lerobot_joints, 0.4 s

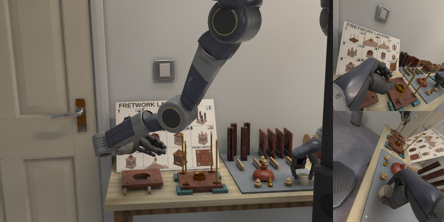R joints 30 -23 17 94 45 -77 -104, 233 -260 31, 0 0 -100, 70 71 0, 19, tips 15 22 124, 16 69 125, 6 43 69, -10 40 62, -21 39 56. L joints 21 39 11 23 62 -94 -60, 502 167 146, -36 -79 -49, -83 51 -22, 11, tips 15 -34 124, 21 -60 126, 4 -60 125, -12 -60 122, -28 -62 109. Torso joints 771. Base. Camera -661 887 581, 82 -53 -21, -54 -84 -3
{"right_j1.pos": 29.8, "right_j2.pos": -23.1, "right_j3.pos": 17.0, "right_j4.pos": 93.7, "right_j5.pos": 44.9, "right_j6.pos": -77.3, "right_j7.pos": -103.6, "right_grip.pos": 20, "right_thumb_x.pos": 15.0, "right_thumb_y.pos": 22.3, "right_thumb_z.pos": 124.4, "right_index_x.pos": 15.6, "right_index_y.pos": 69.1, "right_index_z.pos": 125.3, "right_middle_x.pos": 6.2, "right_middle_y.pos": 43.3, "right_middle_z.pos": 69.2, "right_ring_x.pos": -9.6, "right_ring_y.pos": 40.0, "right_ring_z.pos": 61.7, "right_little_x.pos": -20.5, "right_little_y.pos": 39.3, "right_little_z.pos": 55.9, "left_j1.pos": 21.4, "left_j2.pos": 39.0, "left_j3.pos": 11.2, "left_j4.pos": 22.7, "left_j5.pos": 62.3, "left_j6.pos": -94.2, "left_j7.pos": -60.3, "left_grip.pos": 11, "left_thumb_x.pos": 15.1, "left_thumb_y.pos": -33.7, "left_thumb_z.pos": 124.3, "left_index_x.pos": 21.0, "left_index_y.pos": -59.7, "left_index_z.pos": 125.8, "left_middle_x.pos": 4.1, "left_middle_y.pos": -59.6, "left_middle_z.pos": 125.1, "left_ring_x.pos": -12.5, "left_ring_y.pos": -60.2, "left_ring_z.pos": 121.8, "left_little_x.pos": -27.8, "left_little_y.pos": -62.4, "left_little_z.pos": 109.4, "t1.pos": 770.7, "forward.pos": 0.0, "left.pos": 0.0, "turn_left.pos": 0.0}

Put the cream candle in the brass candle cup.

{"right_j1.pos": 29.0, "right_j2.pos": -25.6, "right_j3.pos": 12.5, "right_j4.pos": 103.4, "right_j5.pos": 43.1, "right_j6.pos": -78.9, "right_j7.pos": -94.4, "right_grip.pos": 4, "right_thumb_x.pos": 16.2, "right_thumb_y.pos": 40.0, "right_thumb_z.pos": 120.4, "right_index_x.pos": 17.6, "right_index_y.pos": 52.2, "right_index_z.pos": 120.9, "right_middle_x.pos": 6.2, "right_middle_y.pos": 43.3, "right_middle_z.pos": 64.3, "right_ring_x.pos": -9.6, "right_ring_y.pos": 40.8, "right_ring_z.pos": 57.0, "right_little_x.pos": -20.9, "right_little_y.pos": 40.4, "right_little_z.pos": 52.5, "left_j1.pos": 21.5, "left_j2.pos": 39.0, "left_j3.pos": 11.2, "left_j4.pos": 22.6, "left_j5.pos": 62.3, "left_j6.pos": -94.2, "left_j7.pos": -60.4, "left_grip.pos": 11, "left_thumb_x.pos": 15.2, "left_thumb_y.pos": -33.8, "left_thumb_z.pos": 124.3, "left_index_x.pos": 21.0, "left_index_y.pos": -59.6, "left_index_z.pos": 125.8, "left_middle_x.pos": 4.1, "left_middle_y.pos": -59.2, "left_middle_z.pos": 125.6, "left_ring_x.pos": -12.5, "left_ring_y.pos": -60.2, "left_ring_z.pos": 121.8, "left_little_x.pos": -27.8, "left_little_y.pos": -62.4, "left_little_z.pos": 109.4, "t1.pos": 770.7, "forward.pos": -0.1, "left.pos": 0.0, "turn_left.pos": 0.0}
